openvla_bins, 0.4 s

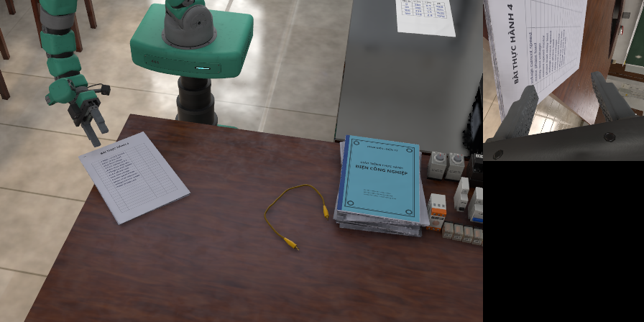R -404 -71 1754, 50 83 -24, 46 -49 -74, 64. Camera 1248, 1 -71 -70

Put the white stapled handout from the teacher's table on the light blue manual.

95 118 157 114 151 75 148
